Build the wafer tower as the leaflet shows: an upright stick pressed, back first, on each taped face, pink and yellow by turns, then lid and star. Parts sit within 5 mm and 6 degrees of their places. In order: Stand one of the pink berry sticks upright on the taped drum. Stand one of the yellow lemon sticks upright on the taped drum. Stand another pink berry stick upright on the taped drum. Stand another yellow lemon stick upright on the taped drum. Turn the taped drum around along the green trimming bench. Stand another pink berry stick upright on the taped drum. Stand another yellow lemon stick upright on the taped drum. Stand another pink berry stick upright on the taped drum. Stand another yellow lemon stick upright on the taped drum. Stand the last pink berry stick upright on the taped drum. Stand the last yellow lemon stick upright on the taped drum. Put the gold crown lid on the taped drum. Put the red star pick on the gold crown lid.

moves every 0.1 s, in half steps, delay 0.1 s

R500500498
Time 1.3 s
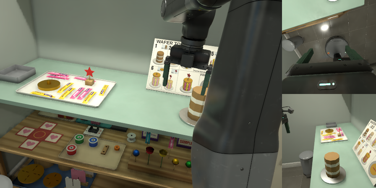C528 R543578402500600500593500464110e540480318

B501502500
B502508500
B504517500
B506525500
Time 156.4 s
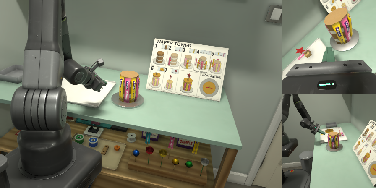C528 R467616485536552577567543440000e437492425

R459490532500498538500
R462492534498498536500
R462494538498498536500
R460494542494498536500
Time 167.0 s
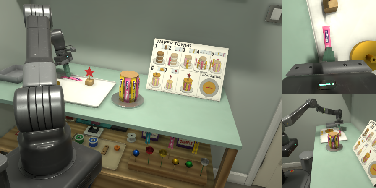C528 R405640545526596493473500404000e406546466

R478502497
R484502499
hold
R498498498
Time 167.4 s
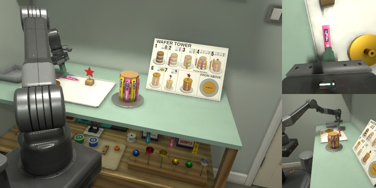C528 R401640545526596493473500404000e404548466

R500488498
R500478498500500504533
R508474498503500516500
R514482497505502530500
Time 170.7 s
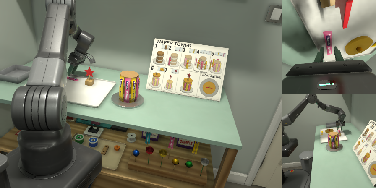C528 R408638545457590502474489404033e430533466

R492516496
R496510496
R498506498
hold
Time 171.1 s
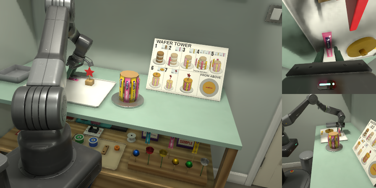C528 R406641545457590502474489404033e429534466

hold
R500496496500500500485
hold
R502498498
hold
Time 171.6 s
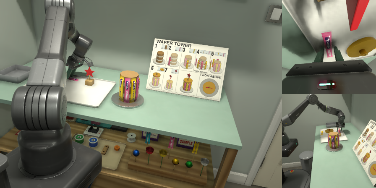C528 R406641544457590502474489404025e429534466

hold
hold
hold
hold
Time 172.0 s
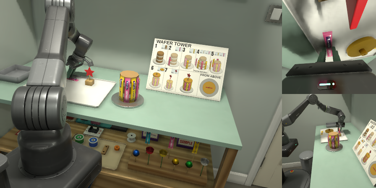C528 R406640545457590502474489404019e429534466

R500504498500500500514
hold
hold
hold
hold
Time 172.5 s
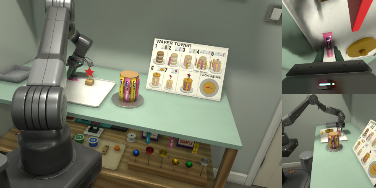C528 R406641545457590502474489404033e429535466

hold
hold
R506490498
R510480498
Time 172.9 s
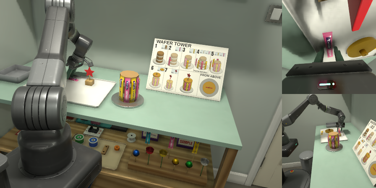C528 R407641545457590502474489404033e429534466

R514470497
R514470497
R510480498
R504492498
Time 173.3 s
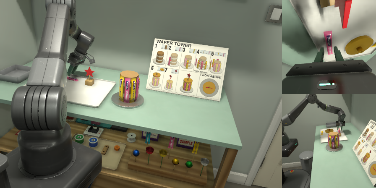C528 R409635544457590502474489404033e431531465

hold
hold
R496510496
R490522496
R490524496
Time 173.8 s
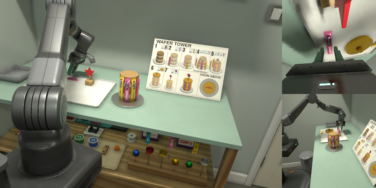C528 R408637544457590502474489404033e430533465

R492514498
R494508498
R496506498
hold
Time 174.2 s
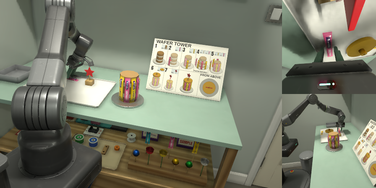C528 R406641544457590502474489404033e429534466

hold
R502498498500498500485
hold
hold
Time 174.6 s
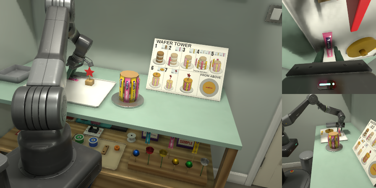C528 R406641544457590501475489404033e429535466

hold
hold
hold
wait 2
R502480494502500496500
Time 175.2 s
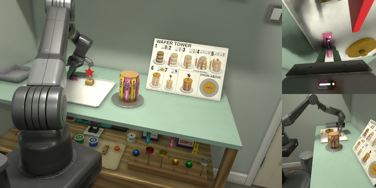C528 R406641544457590501475489404023e429535466

R504464490502500492500
R507454482501498484500
R513452473501496478500
R516448463501494472500
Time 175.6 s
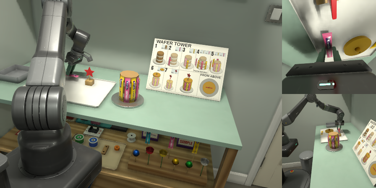C528 R408632541467594502475493403023e427526461

R520444453500494468500
R523442447500494464500
R525444445500494462500
R531452444500496462500
